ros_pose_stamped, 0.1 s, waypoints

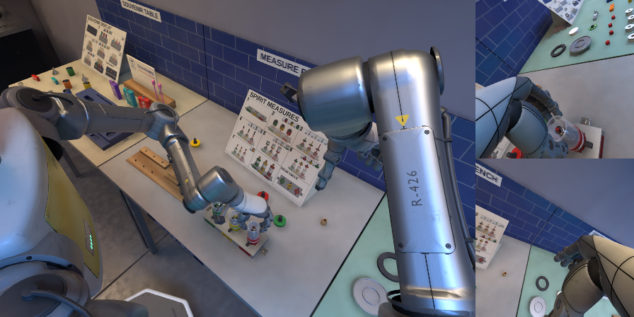R 600 -207 500, 0 0 -100, 100 0 0, 104, tips 9 -10 133, 25 112 135, 7 113 135, -11 113 131. L 526 -44 110, 1 0 -100, -90 45 0, 35, tips 14 -22 134, 26 -74 135, 7 -74 135, -11 -44 71. Base. Camera 250 -416 892, 35 60 -72, 87 -49 1
right_pose: {position: {x: 0.6001, y: -0.2072, z: 0.4997}, orientation: {x: -0.707, y: -0.707, z: 0.001, w: 0.001}}
right_gripper: {position: 0.1037}
right_thumb: {thumb_x: 0.0088, thumb_y: -0.0099, thumb_z: 0.1331}
right_index: {index_x: 0.0249, index_y: 0.1123, index_z: 0.1349}
right_middle: {middle_x: 0.0065, middle_y: 0.1127, middle_z: 0.1353}
right_ring: {ring_x: -0.0114, ring_y: 0.1131, ring_z: 0.1313}
left_pose: {position: {x: 0.5264, y: -0.0439, z: 0.1095}, orientation: {x: -0.527, y: 0.850, z: 0.000, w: 0.004}}
left_gripper: {position: 0.0353}
left_thumb: {thumb_x: 0.0139, thumb_y: -0.0222, thumb_z: 0.1342}
left_index: {index_x: 0.0259, index_y: -0.0736, index_z: 0.1354}
left_middle: {middle_x: 0.0071, middle_y: -0.0739, middle_z: 0.1354}
left_ring: {ring_x: -0.0106, ring_y: -0.0438, ring_z: 0.0708}
base: {forward: 0.0000, left: 0.0000, turn_left: 0.000}

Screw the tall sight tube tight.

right_pose: {position: {x: 0.5999, y: -0.2069, z: 0.4999}, orientation: {x: -0.707, y: -0.707, z: 0.001, w: 0.000}}
left_pose: {position: {x: 0.5261, y: -0.0431, z: 0.1097}, orientation: {x: -0.475, y: 0.880, z: 0.001, w: 0.004}}
left_gripper: {position: 0.0191}
left_thumb: {thumb_x: 0.0154, thumb_y: -0.0407, thumb_z: 0.1302}
left_index: {index_x: 0.0249, index_y: -0.0635, index_z: 0.1328}
left_middle: {middle_x: 0.0067, middle_y: -0.0665, middle_z: 0.1326}
left_ring: {ring_x: -0.0106, ring_y: -0.0438, ring_z: 0.0653}
